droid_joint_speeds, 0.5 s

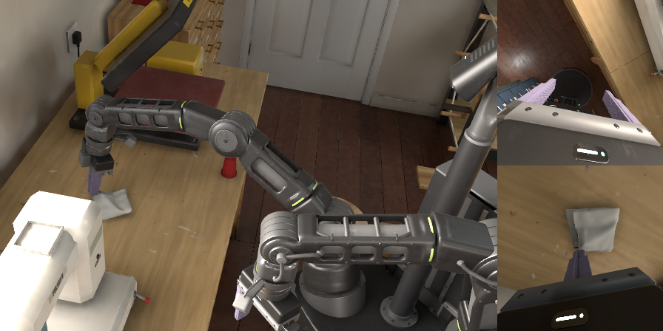R joints 56 37 2 50 -10 69 131, 407 -736 46, 12 -8 -99, 11 99 -6, 2. L joints -70 22 -32 93 -4 81 40, 389 -42 223, 0 0 -100, 0 -100 0, 110. Torso joints 533. Camera 857 376 1126, -52 -58 -63, -80 59 11

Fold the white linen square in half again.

[0.01, 0.06, -0.01, -0.05, 0.01, 0.01, -0.01, 1.00, 0.00, 0.00, 0.00, 0.00, 0.00, 0.00, 0.00, 0.00, 0.000]
